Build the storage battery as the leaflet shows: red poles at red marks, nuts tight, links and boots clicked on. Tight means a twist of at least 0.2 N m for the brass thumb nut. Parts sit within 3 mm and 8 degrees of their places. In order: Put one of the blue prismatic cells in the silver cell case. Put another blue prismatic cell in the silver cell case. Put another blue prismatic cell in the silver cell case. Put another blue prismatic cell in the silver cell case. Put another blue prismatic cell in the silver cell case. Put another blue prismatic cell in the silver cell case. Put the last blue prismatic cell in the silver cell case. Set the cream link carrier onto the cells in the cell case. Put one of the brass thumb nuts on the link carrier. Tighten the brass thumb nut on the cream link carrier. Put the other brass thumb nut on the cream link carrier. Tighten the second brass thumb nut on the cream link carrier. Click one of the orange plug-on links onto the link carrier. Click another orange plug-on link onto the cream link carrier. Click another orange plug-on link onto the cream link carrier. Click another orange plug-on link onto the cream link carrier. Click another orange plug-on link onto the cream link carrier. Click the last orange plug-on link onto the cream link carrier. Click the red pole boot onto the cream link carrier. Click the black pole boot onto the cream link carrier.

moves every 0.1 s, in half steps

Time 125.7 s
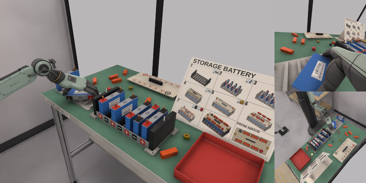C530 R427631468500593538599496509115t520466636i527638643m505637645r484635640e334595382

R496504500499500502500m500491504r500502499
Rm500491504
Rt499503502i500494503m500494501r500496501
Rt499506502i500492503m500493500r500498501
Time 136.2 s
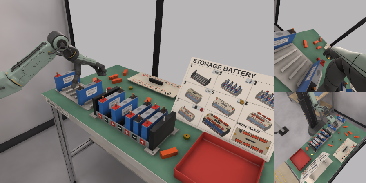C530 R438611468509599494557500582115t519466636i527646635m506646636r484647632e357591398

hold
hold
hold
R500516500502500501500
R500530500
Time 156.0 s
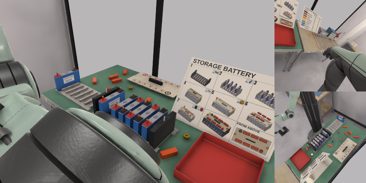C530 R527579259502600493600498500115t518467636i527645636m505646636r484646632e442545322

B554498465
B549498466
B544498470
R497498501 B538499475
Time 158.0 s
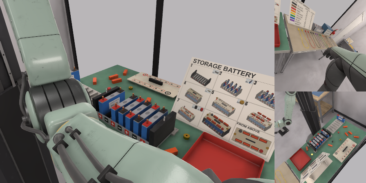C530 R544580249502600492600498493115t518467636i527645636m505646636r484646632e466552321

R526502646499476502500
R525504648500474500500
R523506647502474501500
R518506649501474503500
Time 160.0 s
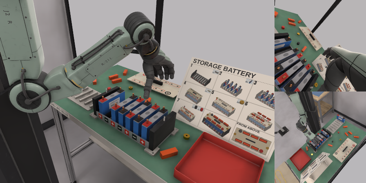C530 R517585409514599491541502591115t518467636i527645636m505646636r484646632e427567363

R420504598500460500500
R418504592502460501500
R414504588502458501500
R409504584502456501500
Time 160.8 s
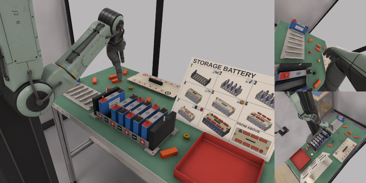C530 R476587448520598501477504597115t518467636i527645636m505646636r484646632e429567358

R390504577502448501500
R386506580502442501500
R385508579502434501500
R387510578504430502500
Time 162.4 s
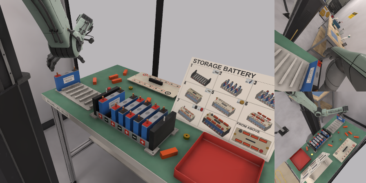C530 R402603497488597520423503437115t518467636i527645636m505646636r484646632e433548424

R477532520502462501500
R482536516502468501500
R489536510501474498500
R494520504
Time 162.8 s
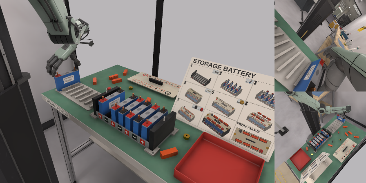C530 R398611501483597516442503419115t518467636i527645636m505646636r484646632e429539435

R499504502500498500500
hold
hold
R503512499
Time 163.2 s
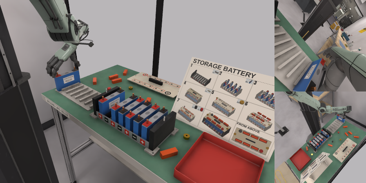C530 R397612501483597516443503418115t518467636i527645636m505646636r484646632e429538436

R504526500
R504532500
R502528501502502501500
R500516500
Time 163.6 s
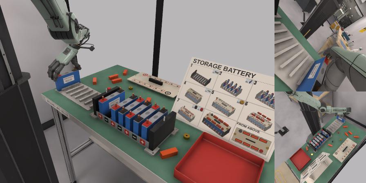C530 R398618501482597517442503419115t518467636i527645636m505646636r484646632e429537438

R501506498500500500500
hold
hold
Rt501502501i500499501m500498501r500498501
Rt501506503i500495504m500495504r500495504
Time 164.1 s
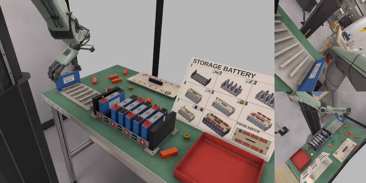C530 R398619501482597517442503419115t519468636i527645636m505646636r484646632e429536438

Rt501509505i500492506m500492506r500492507
Rt501510507i500490508m500490508r500490508
Rt500505504i501500500m500501499r500496503
Rt501512504i500495500m500498498r500499500
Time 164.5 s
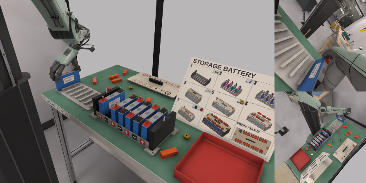C530 R398619501482597517442504419115t519473641i527637643m505640642r484636640e429536438

Rt501525507i499489502m500493499
Rt502532507i499484504m500489502
Rt501528507m500487503r500493502
Rt500528506i499492503m501480506r501491503
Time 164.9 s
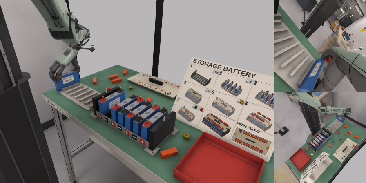C530 R398619501483597517442504419115t520482643i528625644m504643639r483639638e429536438

Ri499496502m501479506r502491503
Rt499527505m501477506r502497501
Rt498531505i498491504m502469509r502499501
Rt498529506i498492505m502475510r502501500
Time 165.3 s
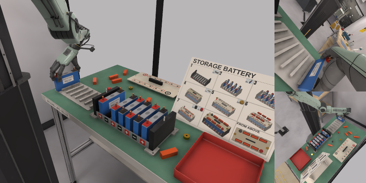C530 R398619501483597517442504418115t520484644i528621647m504644641r482631641e429536438

Rt497521505i499498502m502477508
Rt497514504i498506499m502479507
Rt497508503i498510497m502481506r503502500
R498504499t498505501m501483505
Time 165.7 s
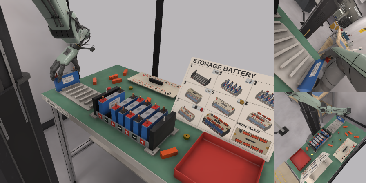C530 R398618501482597516442502419115t519481644i528625648m505644643r483631642e429536439

R498502499t499504502m501484505r502503499
R500498500t500504501m501485504r501503499
R500492500i499501500m500486504
R499486502t500505502
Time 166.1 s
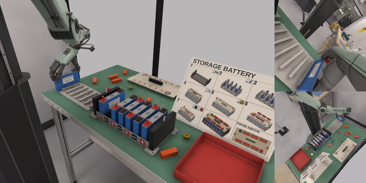C530 R398618501482597516442503419115t519478643i528629647m505641645r483632642e429537437

R499478502m500488503
R502472501t499506502
R503470499
R500474500t500504501i500499500
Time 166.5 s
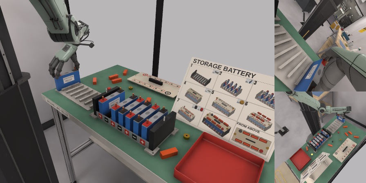C530 R398613501483597517442504419115t519480644i527630647m505635646r484634641e429539435

R499480502t501499499i500502498m500499499r500499501
R500484500m500502499
R500492500
Rt500499500
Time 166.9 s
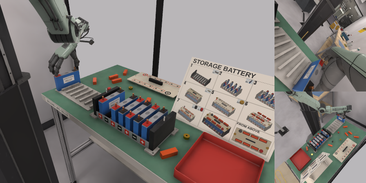C530 R398609501483597517442504419115t520481644i527631645m505632646r484633642e429539435

hold
hold
R497492501494502493500t500498499i500502499m500503499r500503498
R496486500488502488500r500502498
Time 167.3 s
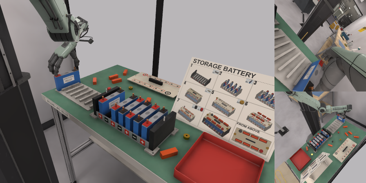C530 R398608501486598514441503419115t520480643i527633645m505634646r484634641e429538436

R495484502485502484500t500495497i500505497m500505496r500505496
R495486502487504485500t500492495i500508495m500507494r500507495
R496490500493502492500t501490494i500510492m500510492r500510493
Rt499492496i500508494m500508494r500508494
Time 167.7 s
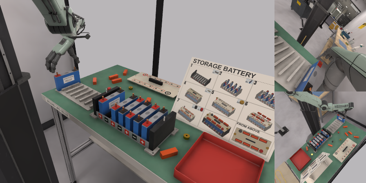C530 R397605501494600506440501420115t520471639i527641639m505641640r484642635e426532442

Rt499495496
Rt499497498
R500502500
R499510502e499508502
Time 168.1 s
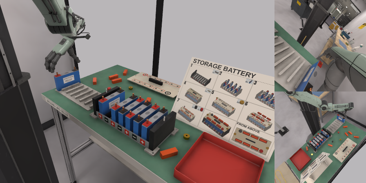C530 R397606501494600506440501420115t519466635i527645636m505646636r484646632e426532442

R500522500e499522502
R500530500e500532500
R502524501e500526500
Re500512500
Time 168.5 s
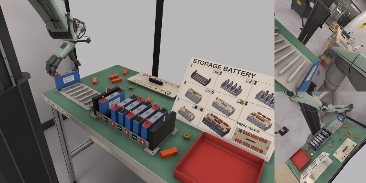C530 R398611501494600506441501420115t519466635i527645636m505646636r484646632e426537442

hold
hold
hold
R500502500
R500516500
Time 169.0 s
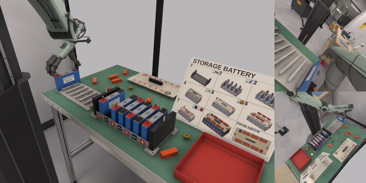C530 R398611501494600506440501420115t519466635i527645636m505646636r484646632e426537442

R503530499498502499500
R502534501
R502530501
R502518501
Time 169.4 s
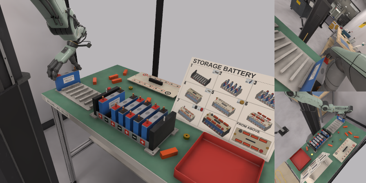C530 R398618501494600505440501420115t519466635i527645636m505646636r484646632e426533445

hold
hold
hold
Rt500502501i500498502m500498502r500499501
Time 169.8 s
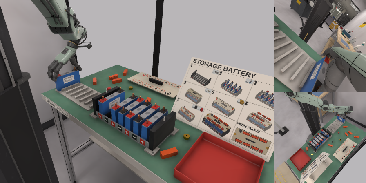C530 R398619501494600505440501420115t519466635i527645636m505646636r484646632e426533446

Rt501506502i500494504m500495504r500495504
Rt500509505i500491506m500492506r500492507
Rt500511506i500492506m500490507r500490508
Rt500506505i500496503m500495504r500495504
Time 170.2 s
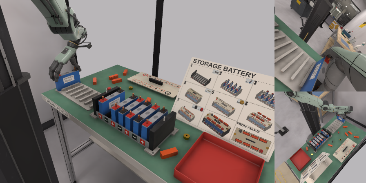C530 R398619501494600506440501420115t519473639i527636643m505639643r484637640e426533446

Rt501497498i500495503m500500499r500495503
Rt501508503i500494502m500494501r500495502
Rt501523507i500487504m500489502
Rt502536510i499483504m500485503
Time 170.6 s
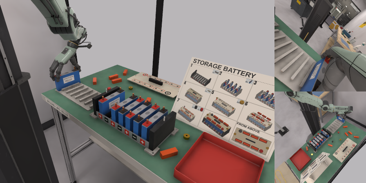C530 R398619501494600505440501420115t520477641i528626646m505639642r484632642e426533446

Rt501533508i499488503m501484503
Rt500534507i499487505m501472508r500496502
Rt498530506i499495504m502475508r500494503
Rt497521505i499501502m502477508r501491503
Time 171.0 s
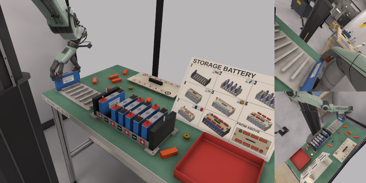C530 R398618502494600505440501420115t520483644i528616651m504643644r483627644e426533446

Rt497513503i499509498m502479506
Rt498507502i499510497m502479506r500497501
Rt498504501m502480506
Rt497502500m502481505
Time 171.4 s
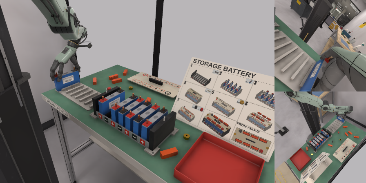C530 R398618501494600505440500420115t520481644i528625649m504643645r484622646e426532446

Rt497500500i499504499m501483505
R498502499t498501500m501484504
R498500499t498501500
R500498500
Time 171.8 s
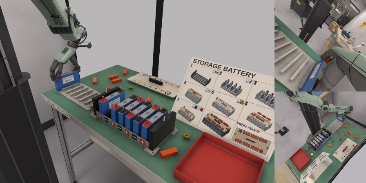C530 R398618501494600505440500420115t520478643i527627648m504641645r484622646e426533445

R499496502t499502500m501486504
R499494502
R500490500m501487503
R502490501
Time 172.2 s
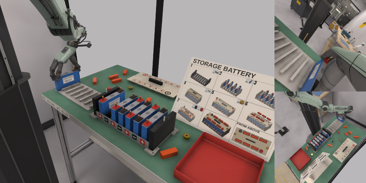C530 R398617501494600505440500420115t520477642i527628648m505639646r484622646e426534444

hold
hold
R500494500
hold
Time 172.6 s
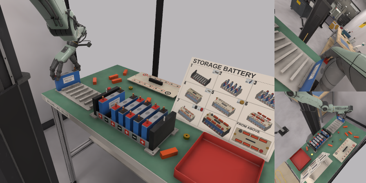C530 R398617501494600505440501420115t520477642i527628648m505639646r484622646e426535444

hold
R500502500
R500504500t499502501m500492502
R500504500t500501500m500497501
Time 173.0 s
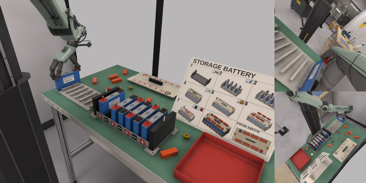C530 R398617501494600506440501420115t520476642i527628648m505639646r484622646e426534444

Rt500500499m500501500
Rt500500499i500501499r500501500
Rt500499499m500500499r500502500
Rt499499500i500502499m500500499r500502500
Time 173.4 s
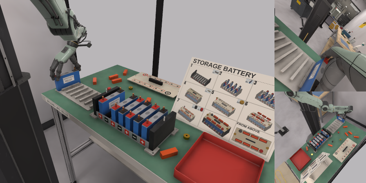C530 R398617501494600505440501420115t521475641i528628647m505641646r484624646e426534445

Rt502496499i500504498m500502498r500504499
Rt502494496i500510494m500506494r500509496
Rt501492495i499515489m500506493r500512493
Rt496492494i500513490m500505493r500513490
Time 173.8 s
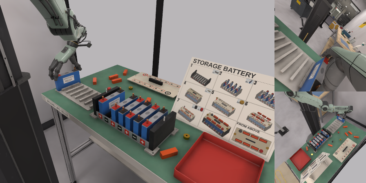C530 R398617501494600505440501420115t523469638i527638641m505645640r484633642e426534445

Rt497496497i500507494m500501496
Rt498499499r500510493
Rt500502501
hold
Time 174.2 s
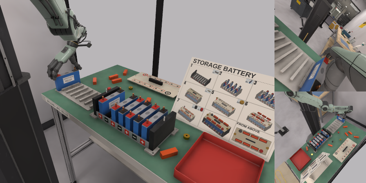C530 R398617501494600505440501420115t519465635i527645635m505646636r483645632e426534445

hold
R501506498500502500500
R501510498497504501500
R501508498
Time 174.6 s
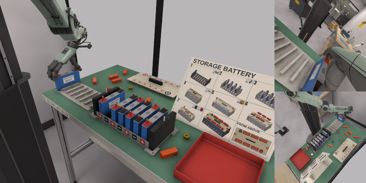C530 R398619501494600504438500421115t519467636i527645635m505646636r483647632e426533445

hold
hold
R500500500t501503502i500497503m500496503r500497503
Rt501507504i500494505m500493506r500493506
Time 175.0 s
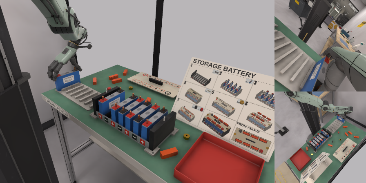C530 R398619501494600504438500421115t519468637i527644637m505644638r484645633e426533446

Rt501510506i500491507m500490507r500490507
Rt500504503i500489507m500490507r500489507
Rt500495497i500489507m500499500r500489507
Ri500489506r500489506
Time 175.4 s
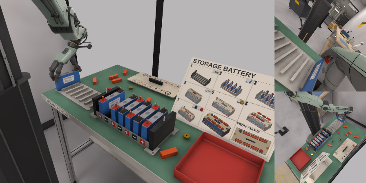C530 R398619501494600504438499421115t519469637i528631646m505640642r484631643e426533446

Ri500489505r500489504
Ri500489503r500490502
Ri499491502r500494500
Ri499493501r500496500
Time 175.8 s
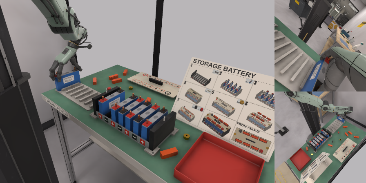C530 R398619501494600504439500421115t519466636i528619650m505640641r484619645e426533446

Rt500511505i499493502m501496501r500505500
Rt501524510i499485502m501491502
Rt501534511i499479502m500488502r500504500
Rm500486503
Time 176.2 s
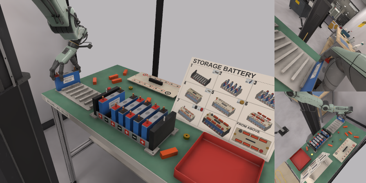C530 R399619501494600505439500421115t519479643i528606652m505642641r484624646e426532446

Rt501528506i498487499m501477506r500498500
Ri498493499m501472507r500496500
R496502494499502502500m501470506
Ri498498499m502469506
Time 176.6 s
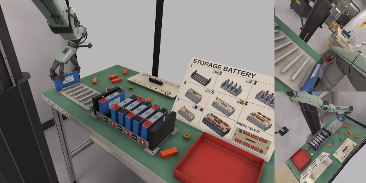C530 R399618502494600505440501420115t519485646i528598652m504645641r483621646e426533446

hold
Ri498497500m502470506
R494504493
R494502493t500520502
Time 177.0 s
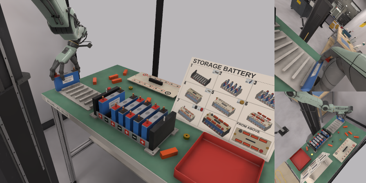C530 R399618502495600506440502420115t520487646i528599652m504647641r484621646e426533445

R494500493
R496496494
R496494494
R495490496t499517501m503469507
